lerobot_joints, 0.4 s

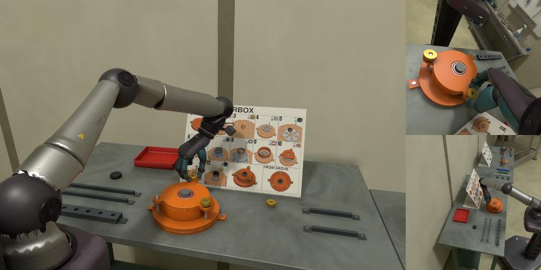R joints 1 67 -43 55 -133 -108 8, 560 -134 88, 1 0 -100, -70 71 -1, 25, tips 15 26 125, 24 67 125, 6 66 125, -10 40 66, -21 39 59. Torso joints 715. Base. Camera -298 -445 586, 89 29 -36, 30 -95 -1
{"j1.pos": 1.0, "j2.pos": 66.5, "j3.pos": -42.7, "j4.pos": 54.7, "j5.pos": -133.4, "j6.pos": -107.5, "j7.pos": 8.5, "grip.pos": 26, "thumb_x.pos": 14.9, "thumb_y.pos": 26.4, "thumb_z.pos": 124.8, "index_x.pos": 23.5, "index_y.pos": 66.7, "index_z.pos": 125.2, "middle_x.pos": 6.3, "middle_y.pos": 66.5, "middle_z.pos": 125.4, "ring_x.pos": -10.0, "ring_y.pos": 40.4, "ring_z.pos": 66.1, "little_x.pos": -21.1, "little_y.pos": 39.0, "little_z.pos": 59.4, "t1.pos": 714.8, "forward.pos": 0.0, "left.pos": 0.0, "turn_left.pos": 0.0}

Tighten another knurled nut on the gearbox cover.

{"j1.pos": 2.0, "j2.pos": 64.6, "j3.pos": -43.2, "j4.pos": 59.7, "j5.pos": -125.3, "j6.pos": -103.9, "j7.pos": 21.0, "grip.pos": 23, "thumb_x.pos": 15.5, "thumb_y.pos": 30.4, "thumb_z.pos": 123.0, "index_x.pos": 23.5, "index_y.pos": 62.7, "index_z.pos": 125.2, "middle_x.pos": 6.3, "middle_y.pos": 64.8, "middle_z.pos": 124.7, "ring_x.pos": -10.0, "ring_y.pos": 40.5, "ring_z.pos": 65.7, "little_x.pos": -21.2, "little_y.pos": 39.4, "little_z.pos": 59.0, "t1.pos": 714.8, "forward.pos": 0.1, "left.pos": 0.1, "turn_left.pos": 0.0}
